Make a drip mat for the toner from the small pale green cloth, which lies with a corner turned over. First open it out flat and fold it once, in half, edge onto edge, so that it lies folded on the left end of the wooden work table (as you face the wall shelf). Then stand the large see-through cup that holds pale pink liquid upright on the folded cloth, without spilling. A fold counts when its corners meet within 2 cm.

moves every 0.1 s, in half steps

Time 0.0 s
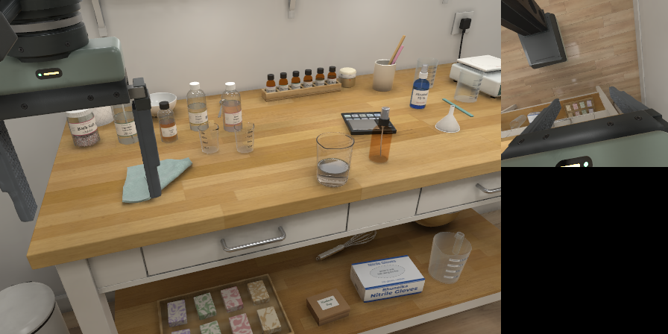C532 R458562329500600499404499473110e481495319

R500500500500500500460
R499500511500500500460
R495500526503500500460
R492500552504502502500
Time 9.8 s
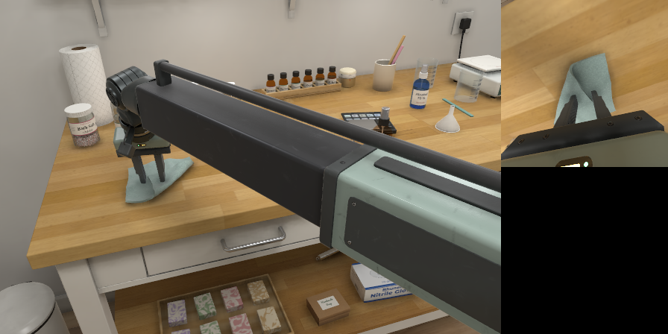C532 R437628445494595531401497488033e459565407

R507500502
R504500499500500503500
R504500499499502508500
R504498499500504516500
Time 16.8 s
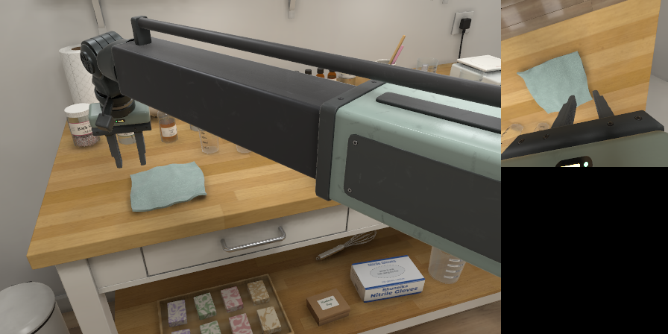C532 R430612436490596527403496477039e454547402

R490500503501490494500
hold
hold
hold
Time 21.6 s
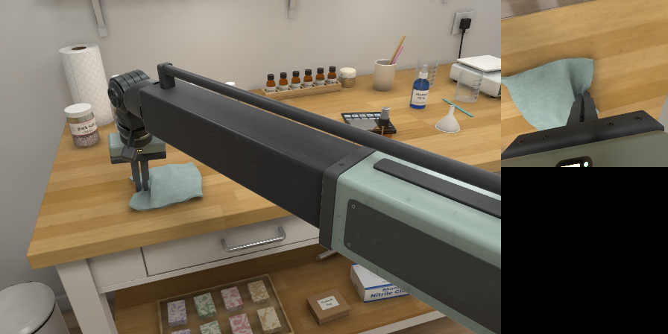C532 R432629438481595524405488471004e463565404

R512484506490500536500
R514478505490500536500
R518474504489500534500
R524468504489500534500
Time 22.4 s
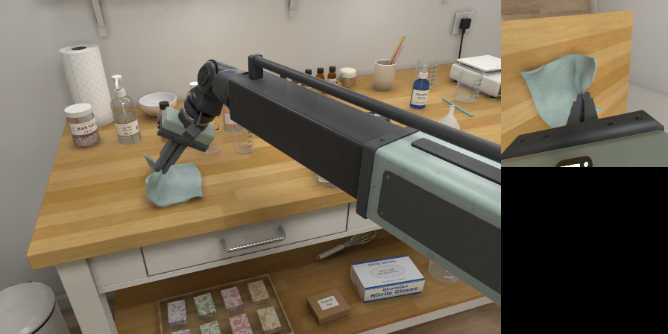C532 R446618442441580512421444476004e499565413

R580514521503500488500
R562528518506500475500
R536528510506500475500
R514518505504500482527
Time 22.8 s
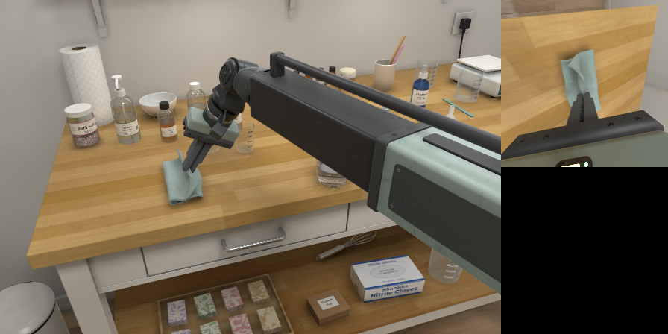C532 R458622446448584514416453474004e505565414

R506510501503500490500
R507504502
R507500502
R507500502
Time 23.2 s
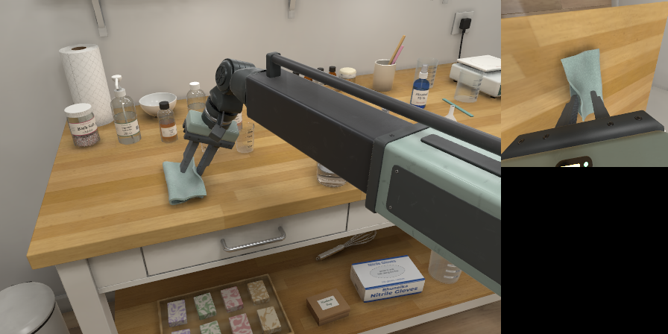C532 R460624446453587516413458473031e504565414

R510498503
R519498505498500501500
R529496508498500504500
R533496510498500504539
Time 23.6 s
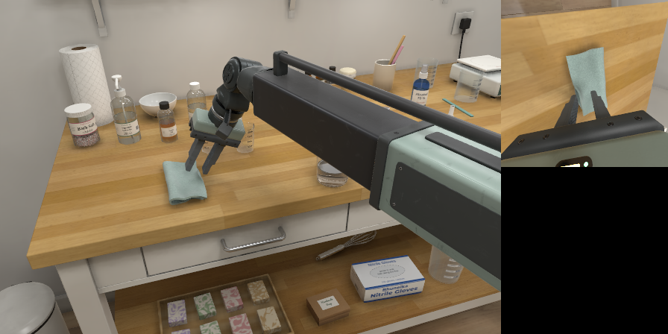C532 R464623447452587515414457473031e508565416

R532498508500500503500
R525498506500500503500
hold
hold
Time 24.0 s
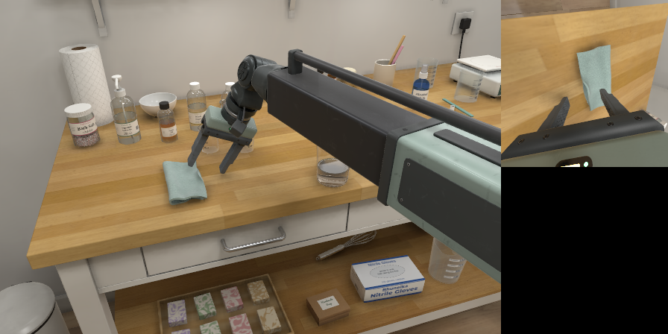C532 R469623448451586515414455474070e514565417

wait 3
R500498500
R500490500e502490499
R500476500e500476500
R500460500e502462499
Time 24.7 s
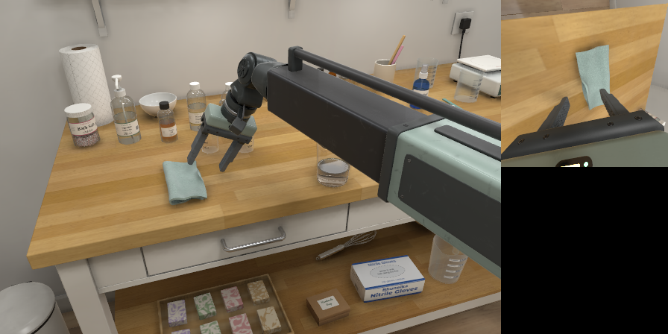C532 R469620448451586515414455474070e514563417

R500448500e505456496
R500438500e509454495
R500440500e509454495
R500446500e503456498
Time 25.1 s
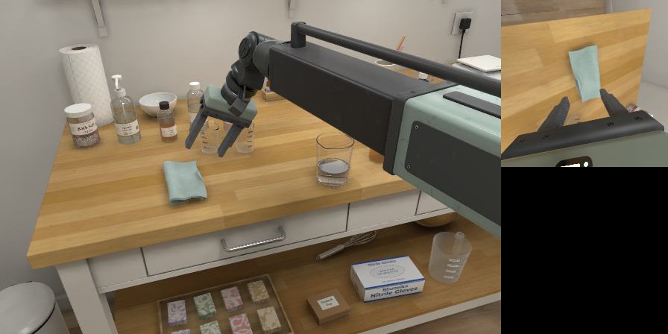C532 R469611448449585515415454473070e515553416

R500448500e499456498
R500448500e500456497
R500446500e502456499
R500448500e502456499
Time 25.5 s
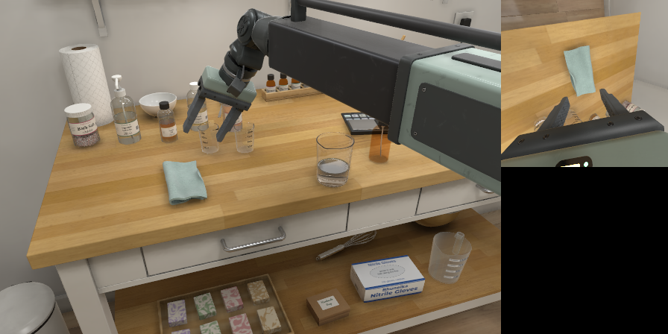C532 R469600448449585515415454473070e515543416

R500448500e502456499
R500454500e497456500
R500466500e493462501
R500482500e497480500
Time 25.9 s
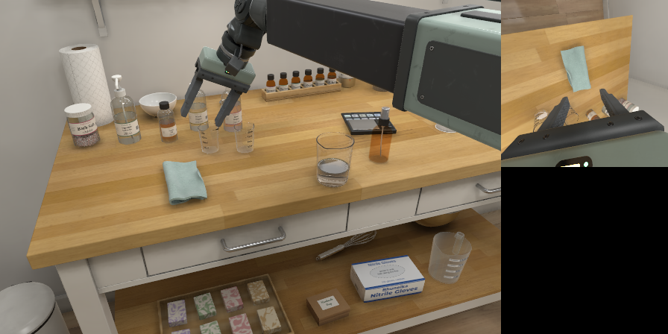C532 R469591449451586515415455474070e514533417

hold
hold
hold
hold
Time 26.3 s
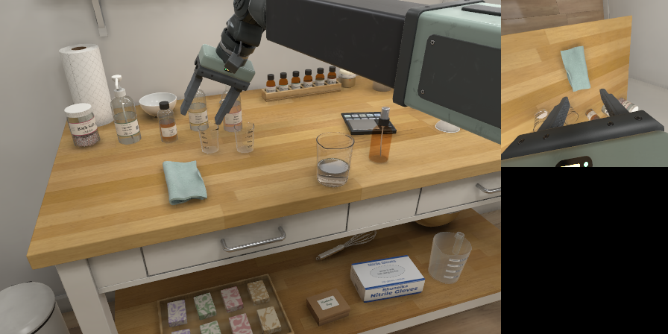C532 R469590449451586515414455474070e514533417

R517504499498504497536
R538508496497506492500
R565514492494510489500
R588518492491516485500
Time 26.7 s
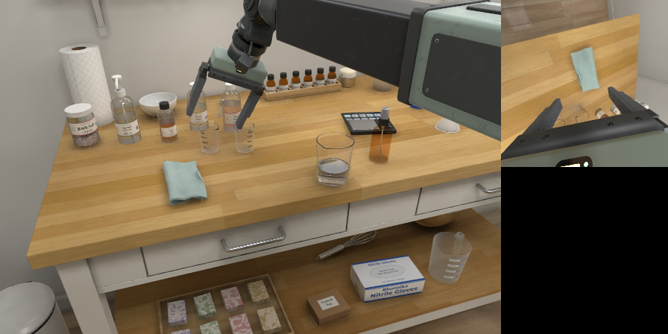C532 R476592448455588514411459478105e518533416

R612522491488520479500
R629524490489522476500
R638522489489524473500
R640518487491526472500
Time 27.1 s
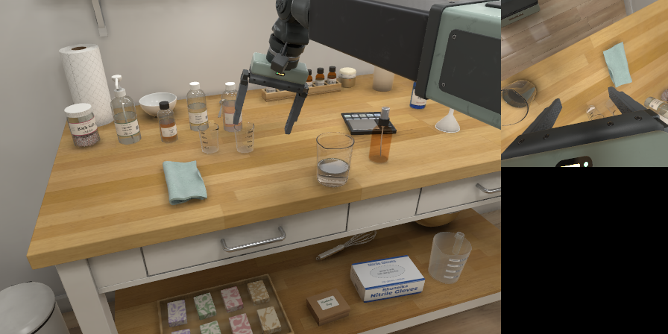C532 R506597446475596513403475498106e531533414

R640516487491526472500
R640512487491526472500
R624508490493524475500
R605504492496520478500
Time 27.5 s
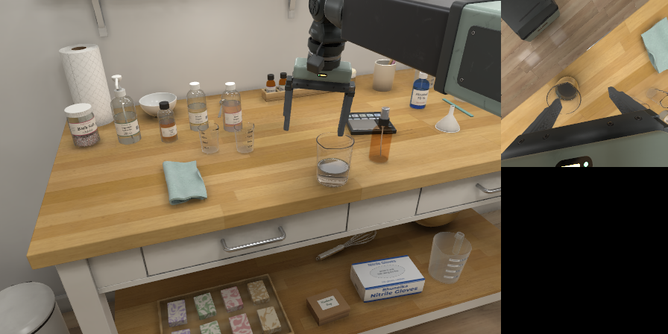C532 R533599444494599511402493517106e544533413

R579500494498514484500
R553500497499510488500
R526500497499506493500
hold
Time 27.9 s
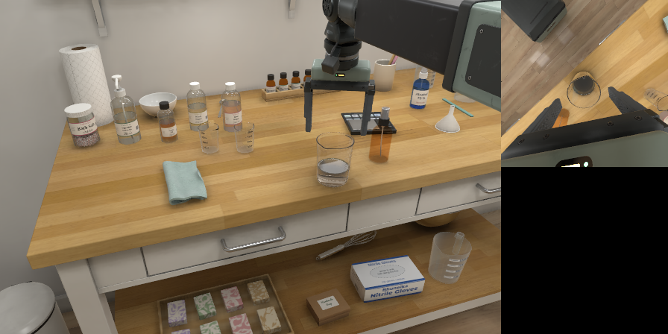C532 R543600443502599510403499523106e549533412

hold
hold
R500504500
R500514500e498516501
R500532500e498530501
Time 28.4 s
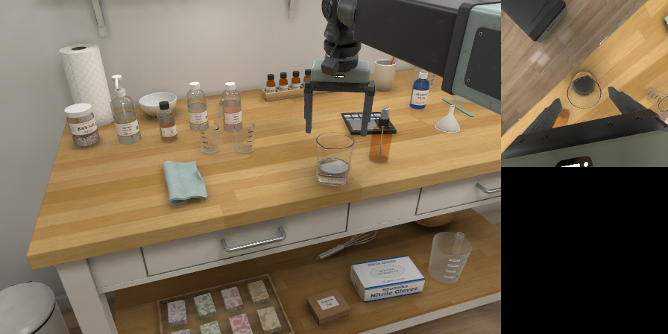C532 R543601443502599510403500523106e549534412

R500546500e498542501
R500558500e500546503
R500558500e500546503
R500558500e500546503
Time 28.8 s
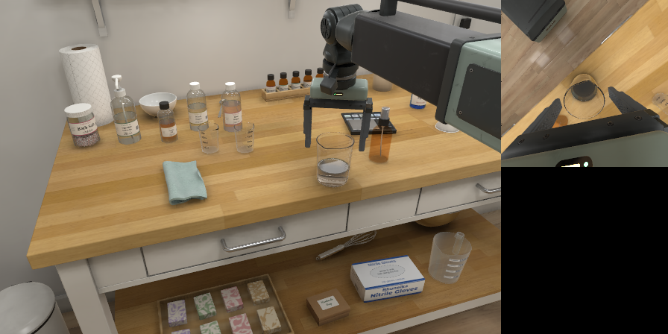C532 R543611443502600509403500523106e549544413

R500558500e498544501
R500556500502500499500e498544501
R500548500e499544498
R500532500e499532498
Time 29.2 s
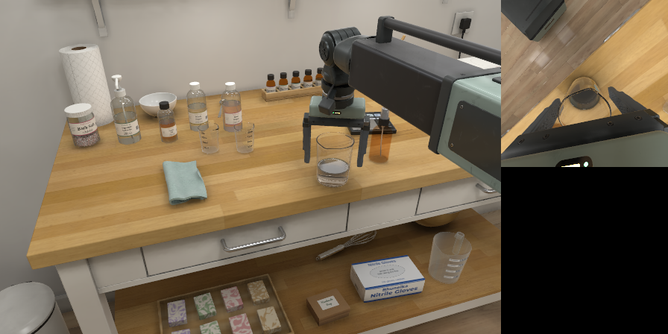C532 R543621443502600510403500523106e549554413

hold
hold
hold
hold
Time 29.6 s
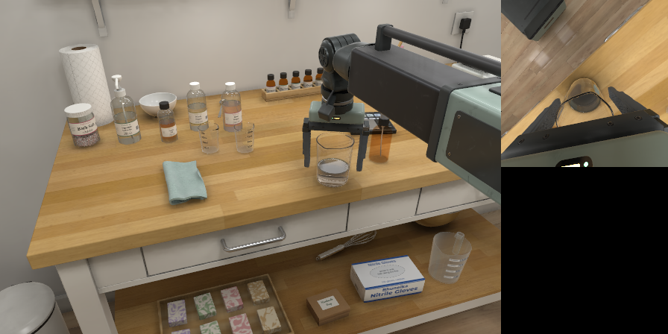C532 R543622443502599510403500523106e549555412

hold
R500500500500500500465
hold
hold
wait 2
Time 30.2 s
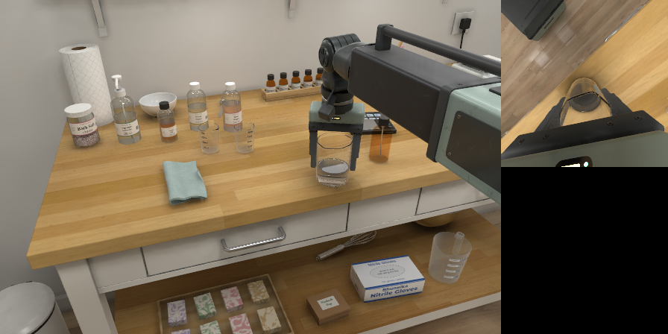C532 R543622443502599510403500523077e549555412

hold
hold
hold
R500494500
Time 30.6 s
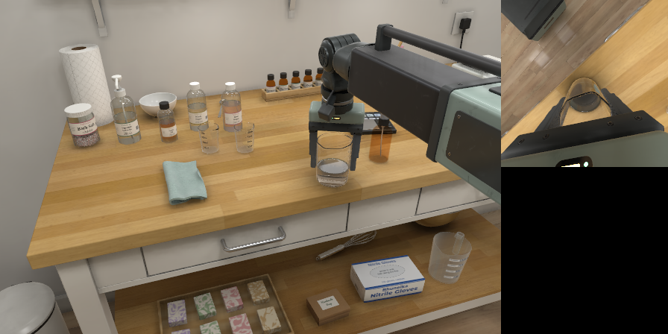C532 R543622443502599510403500523077e549555412

R500482500e500482500
R500466500e500466500
R502456499e500458500
R502456499e500458500
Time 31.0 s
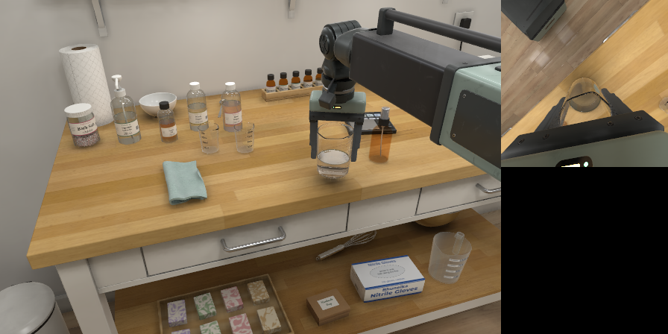C532 R543615443502599510403500523077e549549412

R500470500e500472500
hold
hold
hold
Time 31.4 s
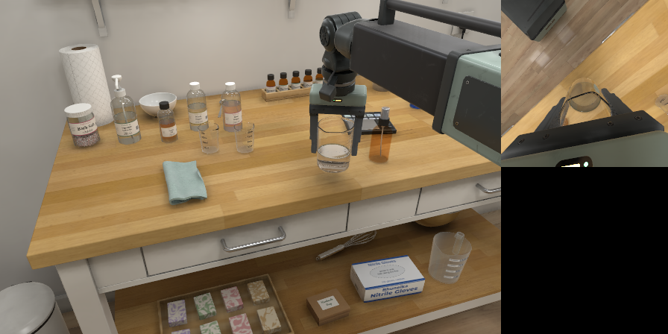C532 R543613443502599510403500523077e549546413

hold
R487498500500498500500
R472498499500496500500
R452500500500494500500
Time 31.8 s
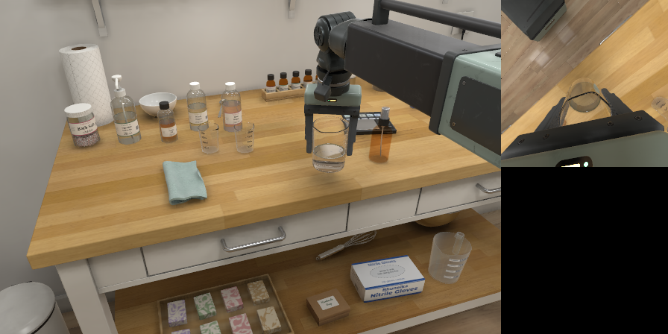C532 R539612443502599510402500521077e546546413

R434500500500492500500
R417500501500490500500
R403498499500488500500
R399498500501486502500
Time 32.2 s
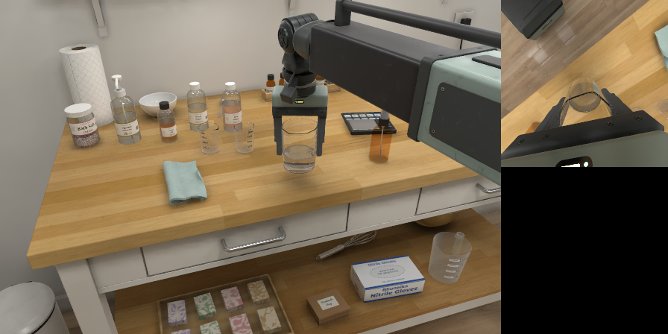C532 R520612443502599510401501513077e532546413

R397498502501486502500
R397500502501488502500
R396500500498488501500
R398500499498486501500
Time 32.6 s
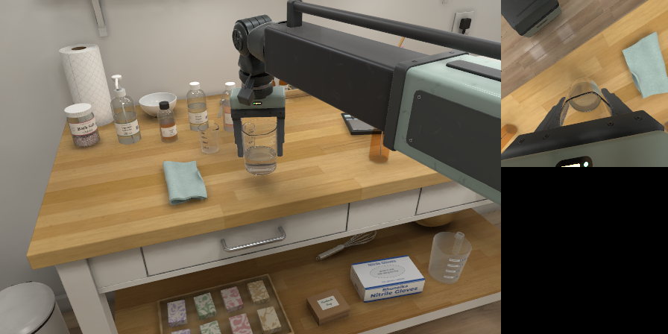C532 R498612443501600510400500504077e513546414

R399500500501486502500
R399500500501488502500
R399500500500488500500
R397500502500486500500
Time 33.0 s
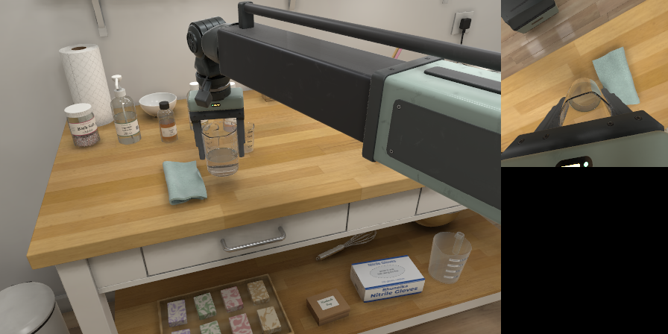C532 R480613443500599510400501496077e494546416

R400498502501486502500
R412498501501490502500
R426498499500492503500
R444498500498494501500
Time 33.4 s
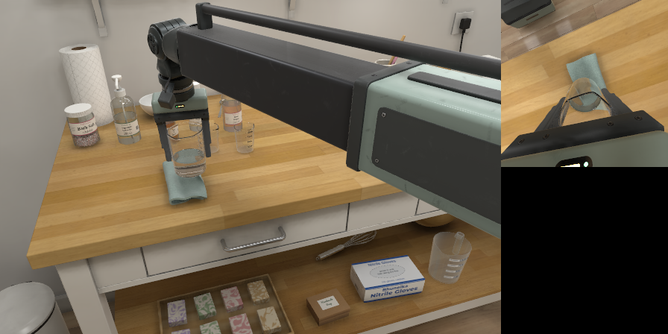C532 R459612443499600510401500487077e477546417

R462498500500494500500
R482500499
hold
hold
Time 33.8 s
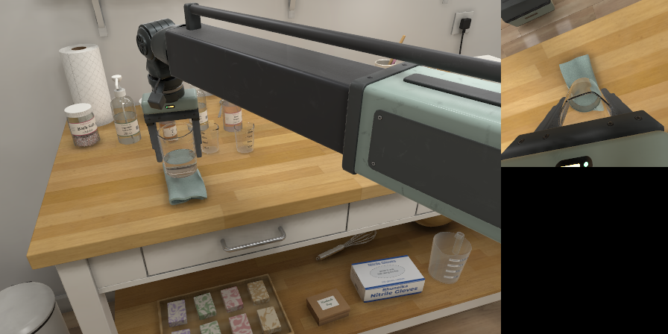C532 R455613443499599510401500485077e472546417

hold
hold
R501508502e503510500
R500524500e503526500
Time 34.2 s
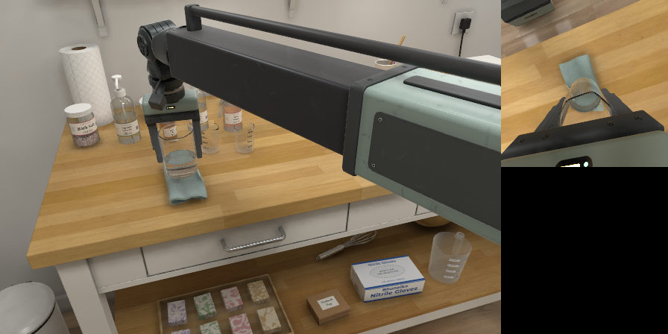C532 R456614443499599510401500485077e472546417

R500536500e502538499
R500536500e502538499
R500522500e502524499
hold
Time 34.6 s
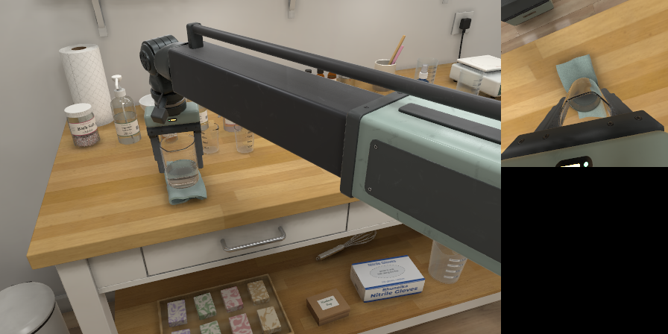C532 R455620443499599510401500485077e472553417

hold
hold
hold
R502500499500500500530
